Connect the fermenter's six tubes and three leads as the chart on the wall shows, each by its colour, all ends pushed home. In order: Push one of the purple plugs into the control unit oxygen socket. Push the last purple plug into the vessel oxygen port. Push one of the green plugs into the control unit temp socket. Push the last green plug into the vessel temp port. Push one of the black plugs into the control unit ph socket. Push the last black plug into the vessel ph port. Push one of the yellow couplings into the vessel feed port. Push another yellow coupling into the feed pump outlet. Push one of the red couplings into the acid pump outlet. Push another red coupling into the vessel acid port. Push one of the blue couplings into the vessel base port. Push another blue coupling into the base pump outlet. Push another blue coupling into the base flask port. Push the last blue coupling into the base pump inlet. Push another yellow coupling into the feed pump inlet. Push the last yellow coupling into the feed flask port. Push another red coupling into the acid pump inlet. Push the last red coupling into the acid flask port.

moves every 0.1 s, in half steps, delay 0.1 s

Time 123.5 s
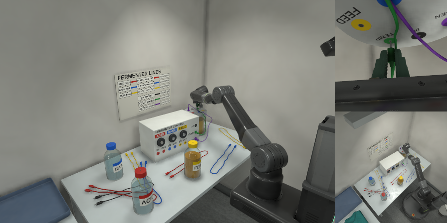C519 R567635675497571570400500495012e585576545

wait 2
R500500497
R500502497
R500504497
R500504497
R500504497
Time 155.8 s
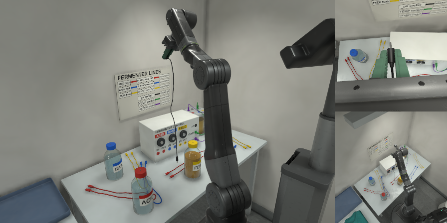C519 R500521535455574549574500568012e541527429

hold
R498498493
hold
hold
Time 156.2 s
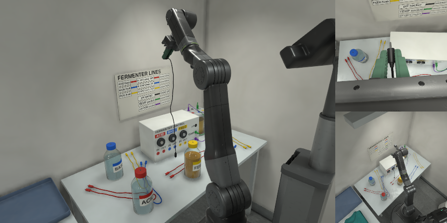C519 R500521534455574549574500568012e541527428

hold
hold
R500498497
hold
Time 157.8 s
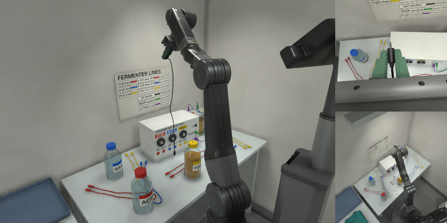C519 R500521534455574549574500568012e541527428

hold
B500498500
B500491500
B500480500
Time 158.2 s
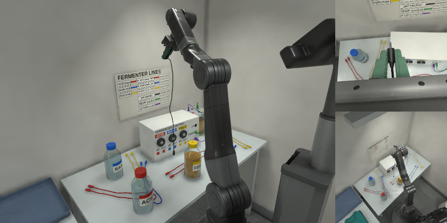C519 R500521535455574549574500568012e542527429

B500469500
B500459501
B500451501
B500444501
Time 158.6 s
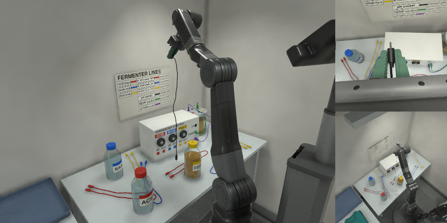C519 R511521545455574549574500568012e555527441

B500439501
B500436501
B500436500
B500436500
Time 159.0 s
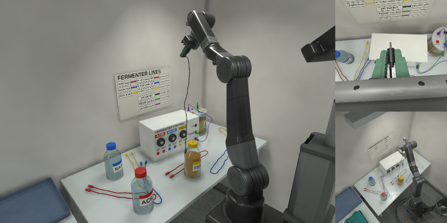C519 R531521563454574549573500568012e575527460

B501439501
B501444501
B500450501
B500458501
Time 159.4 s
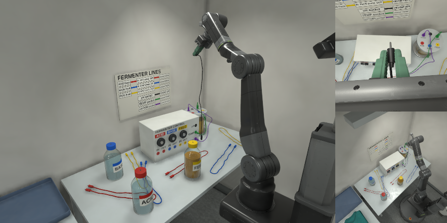C519 R550521582454574549573500568012e594527477

B500468500
B500478500
B500489500
hold
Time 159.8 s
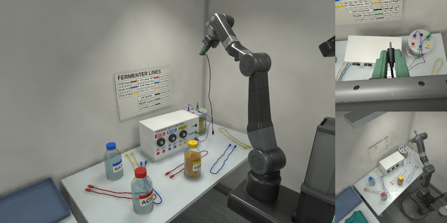C519 R559521590454574549573500568012e601527484

hold
hold
hold
R501498498
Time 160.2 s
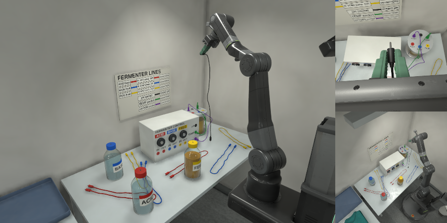C519 R559521590454574549573500568012e601527484

hold
hold
hold
hold
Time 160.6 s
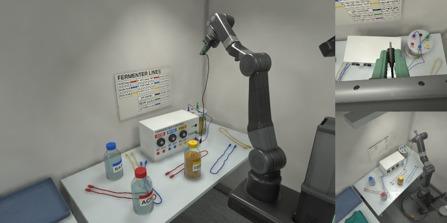C519 R559521590454574549573500568012e601527484

hold
hold
hold
hold
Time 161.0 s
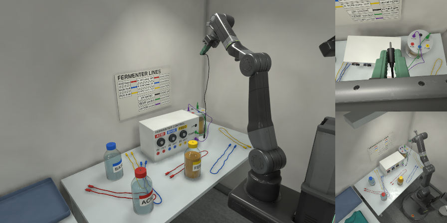C519 R559521590454574549573500568012e601527484

hold
hold
hold
hold
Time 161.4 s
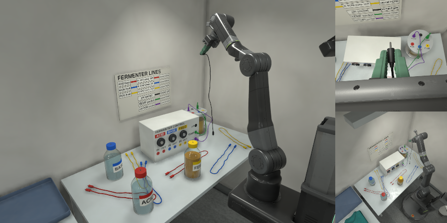C519 R559521590454574549573500568012e601527484

R504500498
R510500498
R514498499
R518498500
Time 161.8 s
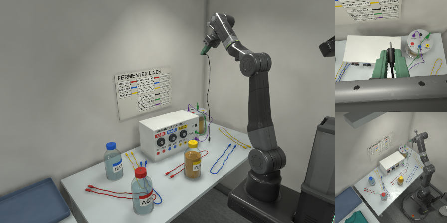C519 R560521590454574549573500568012e602527484

R521498503
R524500503
R526500504
R527500503
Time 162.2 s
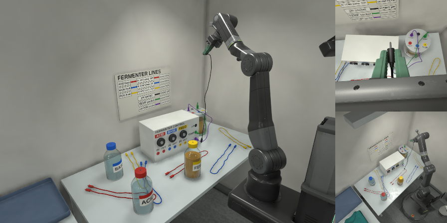C519 R565521591454574549573500568012e603527484

R526500501
R526500501
R527502503
R526502504500502500500
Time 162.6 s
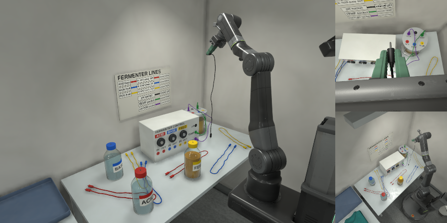C519 R571522592454574549573500568012e605526484

R526500504
R524502503
R524504503
R521508503
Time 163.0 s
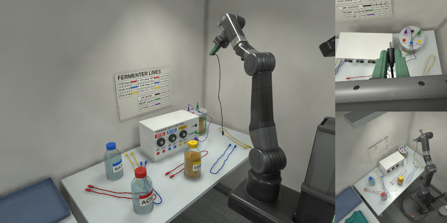C519 R577522594454574549574501568012e607526485

R519512503
R513514503
R511516502
R510520501
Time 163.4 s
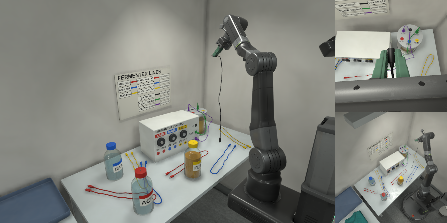C519 R580525595454574549574501568012e608526484

R509522502
R509526505
R508526507
R508524507
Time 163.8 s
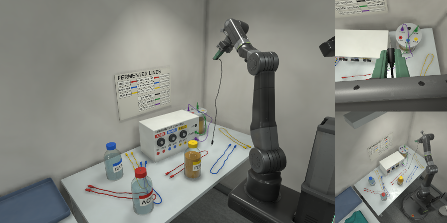C519 R582531597454574549574500568012e609526483

R508522507
R509522505
R507522504
R509524505
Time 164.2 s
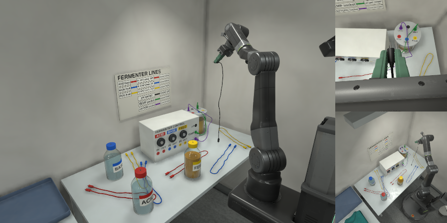C519 R584536599454574549574500568012e609525482

R512526508501498498500
R515528510501496498500
R518528513500496500500
R525528517500494500500
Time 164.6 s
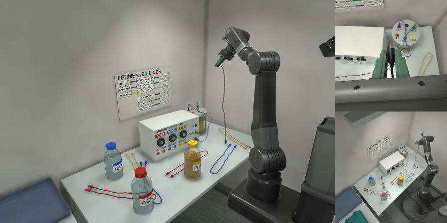C519 R587543601454574548572500569012e610526484

R530530521500492500500
R533532523500492500500
R531536525500492500500
R531536525500492500500
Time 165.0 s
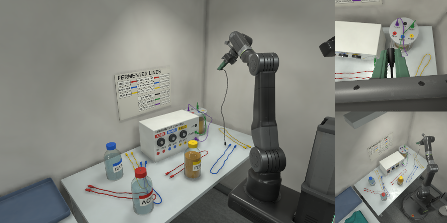C519 R594550607451574546568500573012e613528490

R533538526500494500500
R537540527500494500500
R537540525500494500500
R523526513
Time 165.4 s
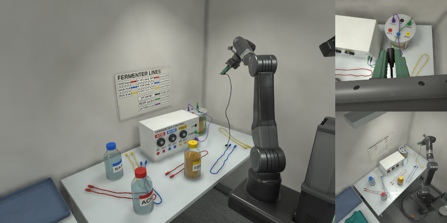C519 R602559613448574543564501577012e616531498

R507506501
hold
hold
hold
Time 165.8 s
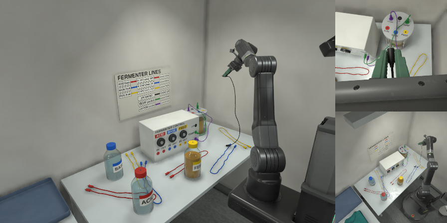C519 R604561614448574542564500577012e616531499

hold
R519520509502498501500
R538544520
R551554524500498500500
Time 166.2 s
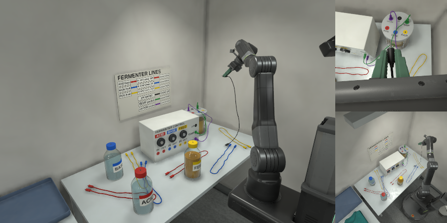C519 R607565616448574542563500578012e618533502

R549548520
R548548515501498498500
R546550511
R541556504
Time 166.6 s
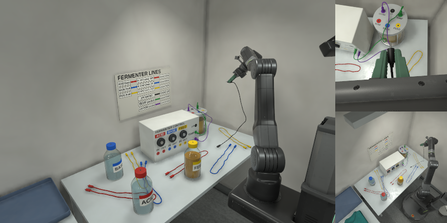C519 R618577621447574541562500579012e622536507

R537560498
R529562485500498500500
R524562473
R519564463
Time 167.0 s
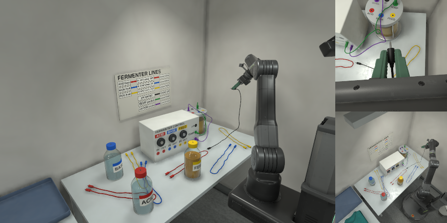C519 R625591620447574541561500579012e625537507

R514564459
R506562460499502502500
R493558459497504503500
R479552455496504505500
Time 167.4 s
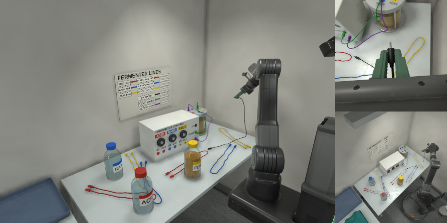C519 R627605612446573541562501579012e626534503

R467544452495504506500
R459540450495504506500
R450540448496506507500
R446538450495506509500
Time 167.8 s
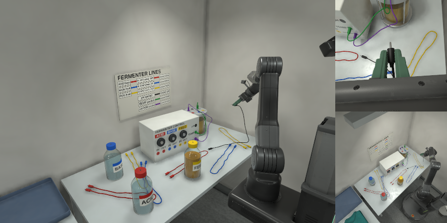C519 R620615602444572541564506576012e623531497

R443536453495506509500
R441534458496506507500
R437534466495508506500
R433530473495508506500
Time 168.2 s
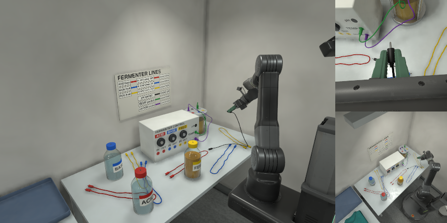C519 R607624592442570542568513572012e619529493

R431526479495510506500
R426522481496510505500
R424520481496510505500
R424520481496510505500
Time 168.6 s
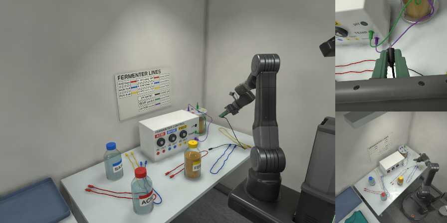C519 R591630588443569543572518566012e613528491

R424520481496510505500
R428518482496510505500
R437516484496510505500
R449514485496508505500
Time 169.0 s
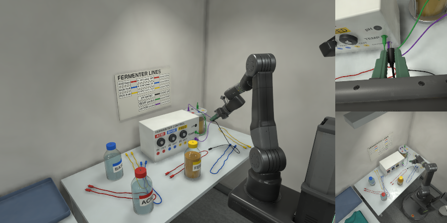C519 R575634584444569546577523560012e608528490

R461514487497506503500
R473508492
R483502495500502503500
R493500496
